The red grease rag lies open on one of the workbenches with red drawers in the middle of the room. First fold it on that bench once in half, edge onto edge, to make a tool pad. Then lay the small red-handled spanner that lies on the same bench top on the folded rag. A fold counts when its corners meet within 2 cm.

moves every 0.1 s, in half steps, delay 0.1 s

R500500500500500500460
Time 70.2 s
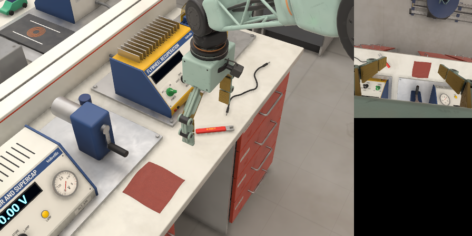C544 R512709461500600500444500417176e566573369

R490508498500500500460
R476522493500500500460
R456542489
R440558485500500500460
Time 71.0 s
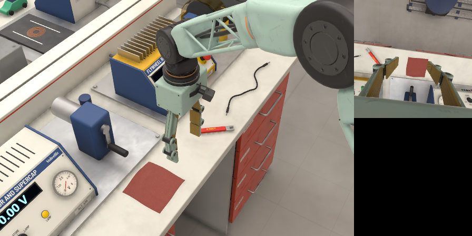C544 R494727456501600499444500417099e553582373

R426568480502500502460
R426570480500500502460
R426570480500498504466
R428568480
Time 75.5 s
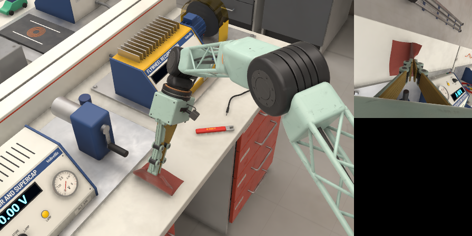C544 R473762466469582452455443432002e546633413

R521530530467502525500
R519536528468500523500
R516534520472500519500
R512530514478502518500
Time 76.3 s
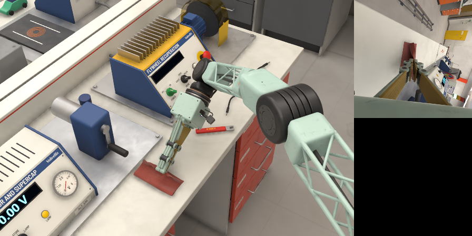C544 R478771473454556431469417454002e557675432

hold
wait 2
R500502500500500500524
hold
hold
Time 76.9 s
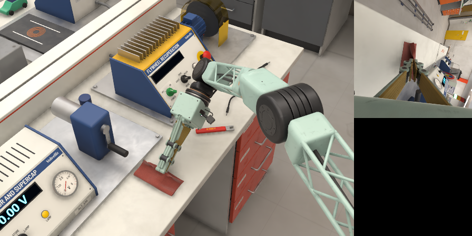C544 R478772473454556431469417453002e557675432

hold
hold
hold
hold
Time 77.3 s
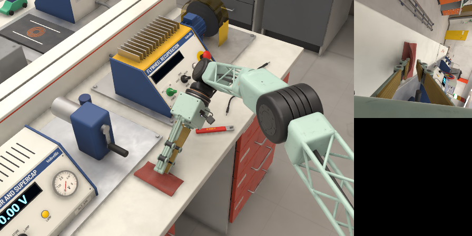C544 R478772473454556431469417453026e557675432

hold
R506482512508500494500
R515466524516500490504
R529454537522494486500
R537466547526488483508
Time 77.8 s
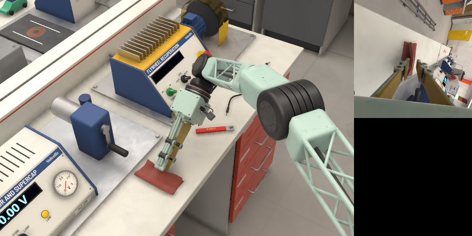C544 R480768476456561434467420449026e557670431

R541478553528482481500
R545486551528476483503
R545494551528474485500
R545496551530474487504
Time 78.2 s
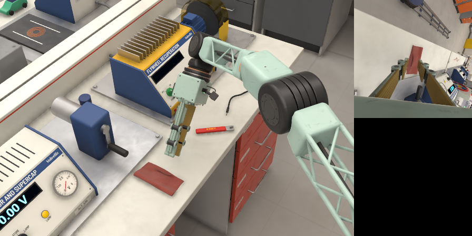C544 R488763486470577443465436432037e556665429

R547494551530474487500
R549496551530474487504
R547496551532472489500
R549492549534472491503
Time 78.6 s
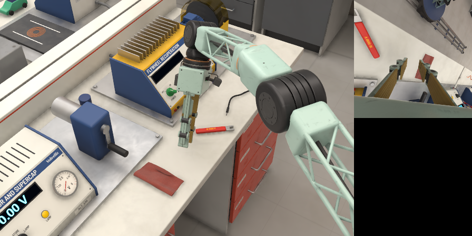C544 R498762497486589456475454415045e555661428

R549496551534474493500
R551498551534474493503
R553502553534474495500
R555508553534474497500
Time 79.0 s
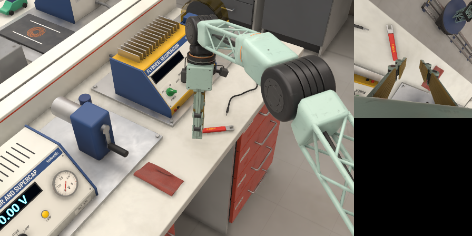C544 R509761507496597474490474404051e556648424

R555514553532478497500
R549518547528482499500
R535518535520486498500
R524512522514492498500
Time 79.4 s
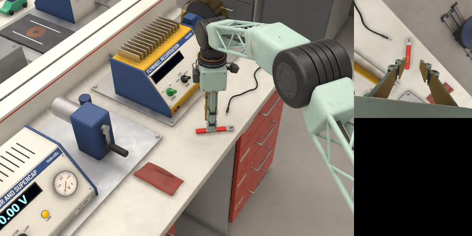C544 R520764518500600494506494400051e561636421

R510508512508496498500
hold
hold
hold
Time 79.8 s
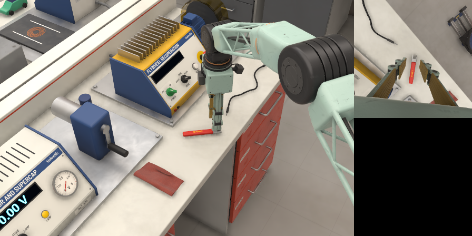C544 R523765521500600500510500401051e562634421

R492514502
R486528504
R484540504500498500500
R488538502
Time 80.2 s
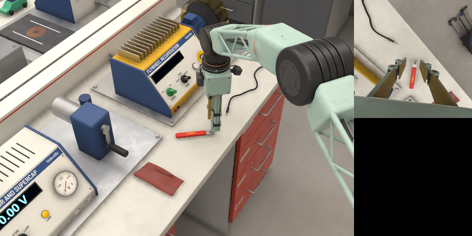C544 R521768522500600500510500401051e561636421

R494530502
R498524500
R502512500
hold
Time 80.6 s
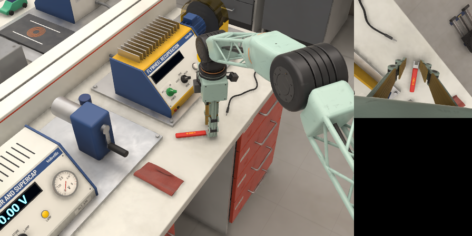C544 R520775522500600500511500401051e560641423

hold
R500500500500500500460
R500500500500500500460
R500500500500500500460
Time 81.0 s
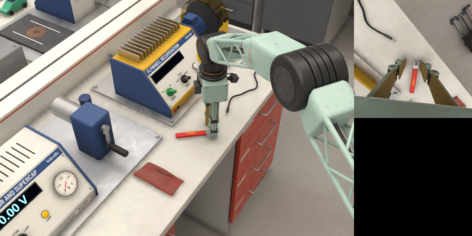C544 R520775522500600500511500401051e560641423

hold
R500500500500500500468
hold
hold
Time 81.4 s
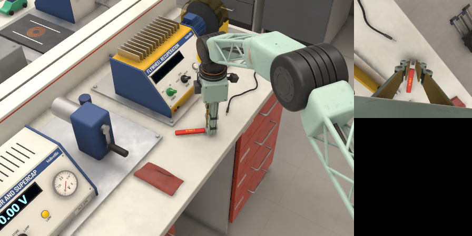C544 R520775522500600500511500401022e560641423

hold
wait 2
R500480500
R498456498500502500500
R488436486500506500500
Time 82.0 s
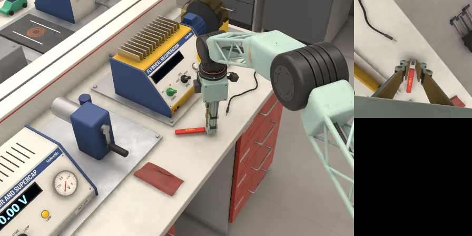C544 R520773522500600500511500401021e560640422

R473436471500512500500
R453456447498522500500
R437482431498528500500
R432500423498532500500
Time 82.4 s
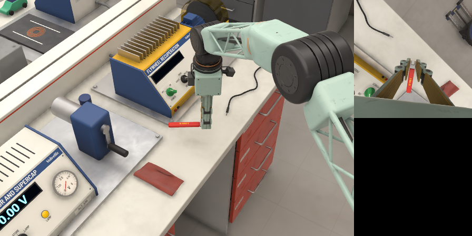C544 R513762514500600501498501400021e558629416

R432498421498532500500
R432496423498532500500
R432498423498532500500
R432500423496532502500
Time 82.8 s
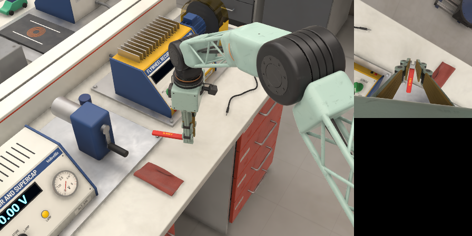C544 R498762497501600501475502403021e549621407

R434498423496532502500
R434500423496530502500
R434506425498528502500
R443518437498522500500
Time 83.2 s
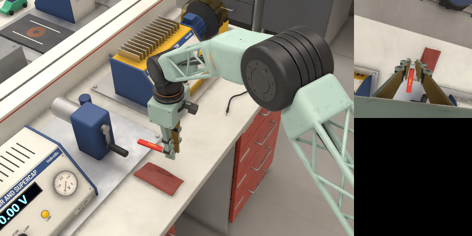C544 R484762481500600501453501412021e540616398

R455524449498516500500
R469526465498510502500
R482518480
R492508492
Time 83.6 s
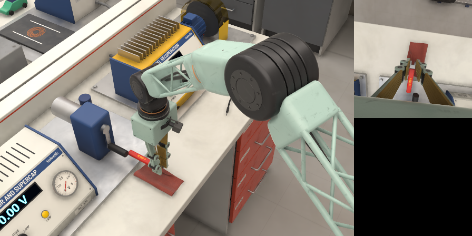C544 R475767471501600500444501417021e533616393

R498504498498502502500
hold
hold
R500516498
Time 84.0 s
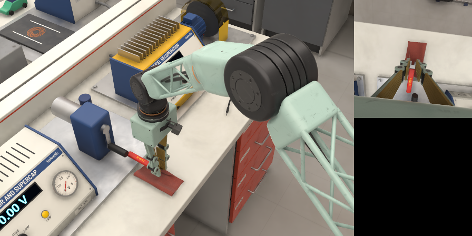C544 R475768471500600499443500418021e533616393

R500530500
R500536500
R500524500
R500512500
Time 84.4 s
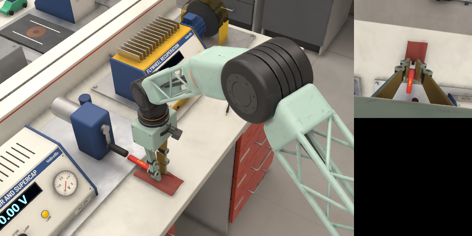C544 R475773470500600500443500418022e532619395

R500506500
R500504500
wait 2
R500502500500498498510
hold
